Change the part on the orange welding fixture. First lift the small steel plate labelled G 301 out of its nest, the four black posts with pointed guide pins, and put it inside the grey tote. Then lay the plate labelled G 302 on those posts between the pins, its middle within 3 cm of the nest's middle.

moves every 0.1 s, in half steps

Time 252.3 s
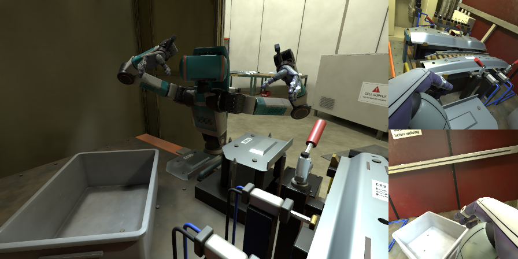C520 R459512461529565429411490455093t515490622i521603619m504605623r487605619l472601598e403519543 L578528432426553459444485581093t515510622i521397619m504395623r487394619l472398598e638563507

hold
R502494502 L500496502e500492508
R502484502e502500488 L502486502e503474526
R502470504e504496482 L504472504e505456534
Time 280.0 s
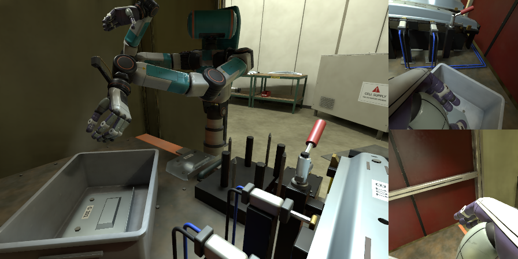C520 R421465476503565424401491487093t515490622i521603619m504605623r487605619l472602598e405500552 L436546372438567459427469560023t515472622i521434623m504433623r488433619l473431608e515524444

L529506531508502496500
L547510549510504494500
R500498502 L559512563514506494500
L567518571518508492500e570540483
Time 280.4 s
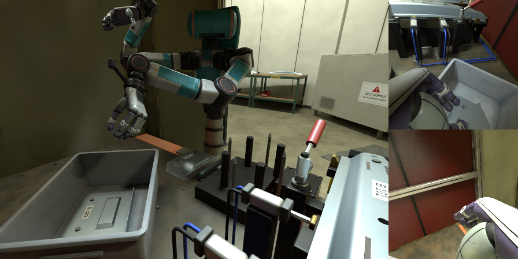C520 R421465476504565424401491487093t515490622i521603619m504605623r487605619l472602598e405500552 L447549384440573467427467560023t515472622i521434623m504433623r488433619l473431608e526533441

L570518573518508492500e566534487
L570518575520508492500e560534493
L570518577520506490500e556532497
L570520575520506490500e554530499
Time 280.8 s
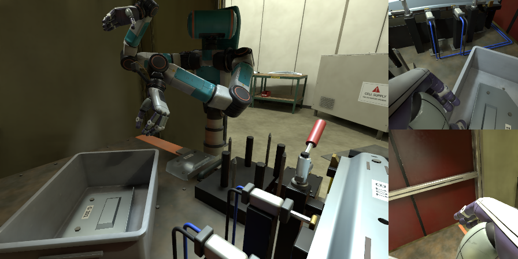C520 R421465476504565424401491487093t515490622i521603619m504605623r487605619l472602598e405500552 L462554400443580480428464559023t515472622i521434623m504433623r488433619l473431608e540540439

L570518573518508492500e566504487
L570516575518508492500e579468470
L572516575520508490500e579454468
L572520575520508490500e572460479
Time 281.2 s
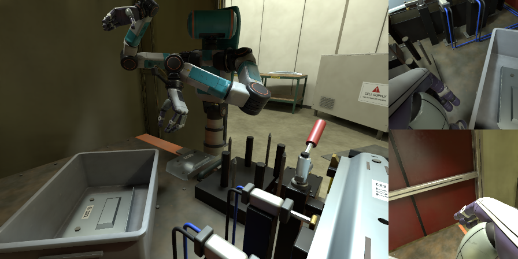C520 R421465476504565424401491487093t515490622i521603619m504605623r487605619l472602598e405500552 L477558417448585494429461559023t515472622i521434623m504433623r488433619l473431608e556537434

L570524575520508490500e566474489
L570528573520508490500e564478493
L567536569518506492500e566472493
L567546565516504494500e564476499
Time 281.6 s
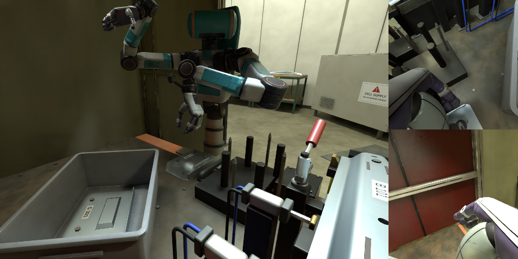C520 R421465476503565424401491487093t515490622i521603619m504605623r487605619l472602598e405500552 L492565432453588507429458557023t515472622i521434623m504433623r488433619l473431608e570531432

L565556561514504494500e560496509
L561568555512504494500
L555576547510504496500
L551580539506504496500
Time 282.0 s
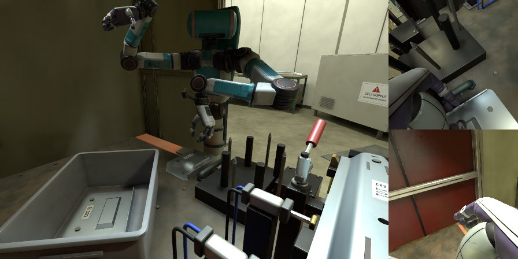C520 R421465476503565424401491487093t515490622i521603619m504605623r487605619l472602598e405500552 L505580444456589515430456556023t515472622i521434623m504433623r488433619l473431608e583533435

L549584533504502498500
L545584527
L536578521
L526558515
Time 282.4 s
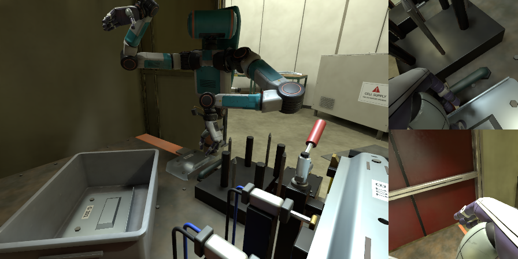C520 R421465476503565424401491487093t515490622i521603619m504605623r487605619l472602598e405500552 L514598449457589516430456555023t515472622i521434623m504433623r488433619l473431608e592537440

L516536510
L508518506
L504504502
hold
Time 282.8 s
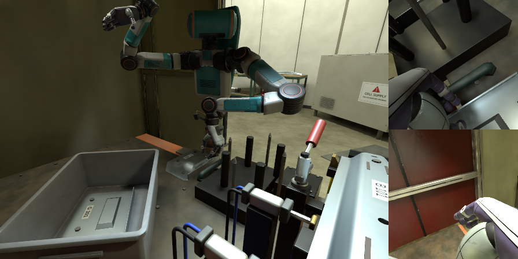C520 R421465476503565424401491487093t515490622i521603619m504605623r487605619l472602598e405500552 L515602450457589516430456555023t515472622i521434623m504433623r488433619l473431608e594538442

L500498500
L500502500
L500516496500502498500
L498530496
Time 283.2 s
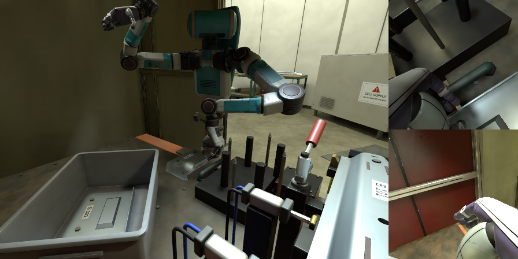C520 R421465476503565424401490487093t515490622i521603619m504605623r487605619l472602598e405500552 L515604450458589517430456556023t515472622i521434623m504433623r488433619l473431608e594539442

L496534498
L494528504
L490520508
L486518514
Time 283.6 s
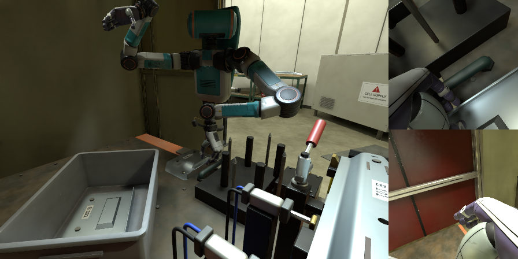C520 R422465476503565424401490487093t515490622i521603619m504605623r487605619l472602598e405500552 L513609450458589516430457556023t515472622i521433623m504434623r488433619l473431608e592542443

L480520518m500499500
L478520520
L478520520
L482514518
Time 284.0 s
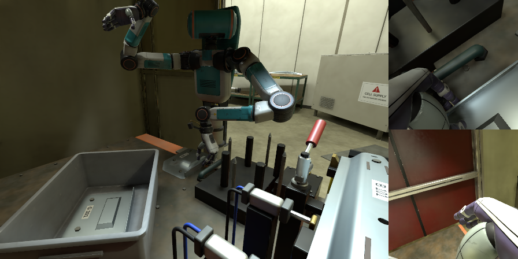C520 R421465476503565424401490487093t515490622i521603619m504605623r487605619l472602598e405500552 L509613454458589516429457556024t515472622i521433623m504433623r488433619l473431608e587547444

L488506512
Li499501499
hold
hold
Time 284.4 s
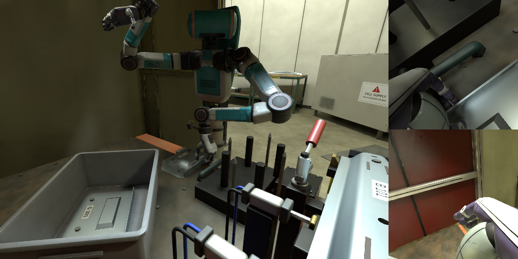C520 R421465476503565424401490487093t515490622i521603619m504605623r487605619l472602598e405500552 L508613455458589516430457556024t515472622i521433623m504432623r488433619l473431608e586548444

L502502500t500498500i500499500r500501500l500495500
L506502498502498502500t500495500i500498500r500504500l500499500
L506502498502496502500t500495500
L506504498500494500500t500495500r500504500
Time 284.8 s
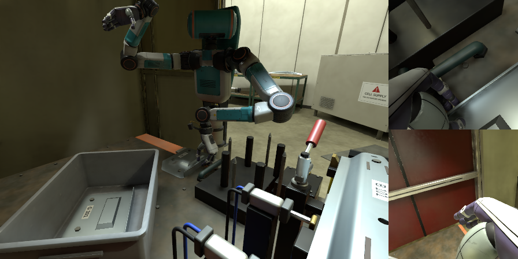C520 R421465476503565424401490487093t515490622i521603619m504605623r487605619l472602598e405500552 L509614455457589516429455554019t515467622i521435622m504433623r488436619l473430608e587548444

L506504498500494500500t500496500i500495501r500504500
L506504498t500496500r500504500
L506504498t500496500r500504500l500495500
Lt500496500r500499500
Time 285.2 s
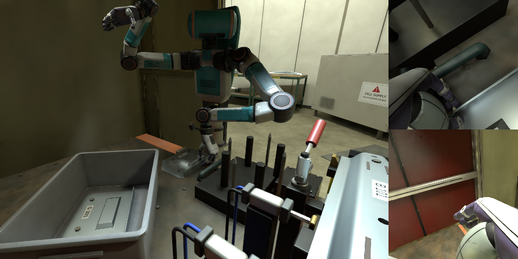C520 R421465476503565424401490487093t515490622i521603619m504605623r487605619l472602598e405500552 L510614454456589515428455553012t515463622i520437622m504433623r488440619l473427608e588548444

Lt500496500
Lt500496500
Lt500496500
Lt500496500
Lt500497498i500497501m500502500
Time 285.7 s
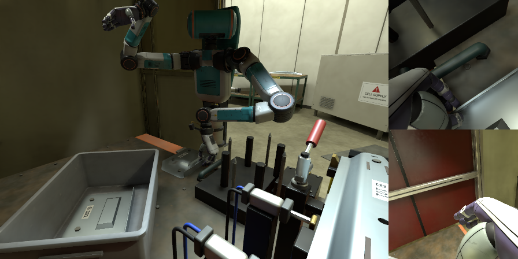C520 R421465476503565424401491487093t515490622i521603619m504605623r487605619l472602598e405500552 L510614454456589515428455553008t515458623i520437622m504433623r488438619l473425608e588548445

Lt502487493i500503500m500505499r500502500
Lt504476485i500509497m500508497r500503499l500501500
Lt505470481i500513495m500509496r500503499l500502500
Lt504473483
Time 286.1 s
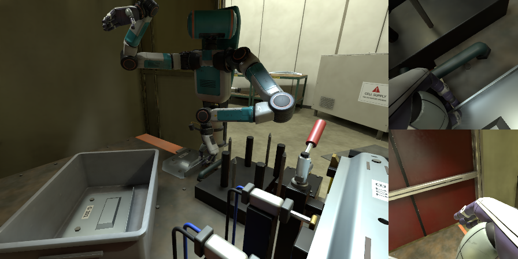C520 R421465476503565424401491487093t515490622i521603619m504605623r487605619l472602598e405500552 L510614454457589515428456553001t516455620i521439621m504438621r487438619l473427608e588548445

L502500500500498500500i500513496r501505498l500503500
Lm501506498l500504500
L500500500i499512496
Lt504473483r500504499l500503500
hold
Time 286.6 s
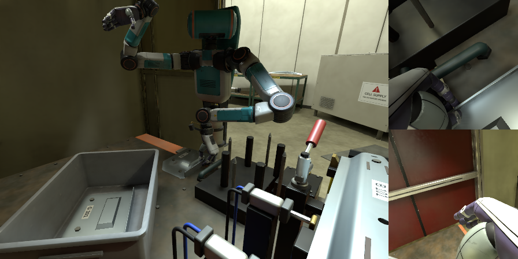C520 R421465476503565424401490487093t515490622i521603619m504605623r487605619l472602598e405500552 L510614454457589515427456553001t516455620i521440621m504438622r488439619l473431608e588548445

hold
L502488500l500502500
L502476500
L500466498500498502500
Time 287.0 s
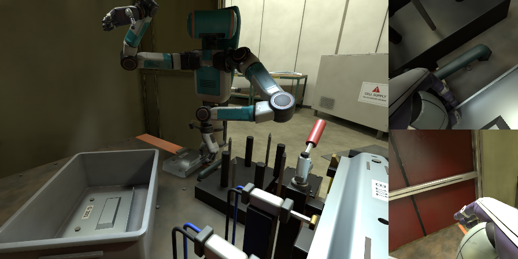C520 R421465476503565424401491487093t515490622i521603619m504605623r487605619l472602598e405500552 L510612454457589515427456553001t515454620i520439621m504437622r488438619l473433608e588547444

L500460500
L502446500e502476486
L502436498
L500442500
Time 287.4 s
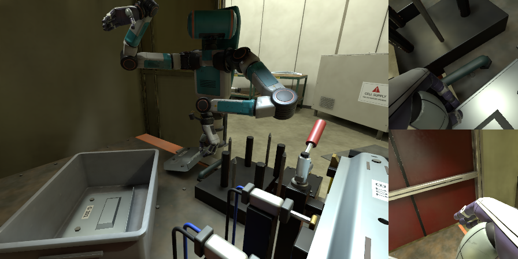C520 R421465476503565424401491487093t515490622i521603619m504605623r487605619l472602598e405500552 L510601454457589514427456552003t517455621i520437622m504437622r488440619l473433608e588544442

L500456500
L500474500i500515495l500501500
hold
L500494502
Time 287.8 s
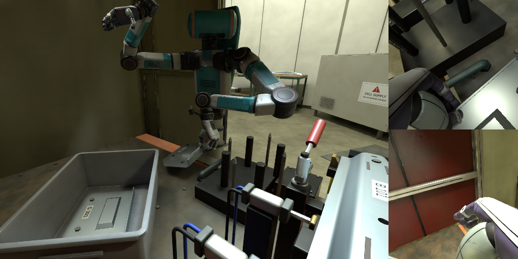C520 R421465476503565424401491487093t515490622i521603619m504605623r487605619l472602598e405500552 L510597454457589514427457552003t517455621i520438622m504437622r488440619l473434608e588542441

hold
hold
hold
hold
L500496500
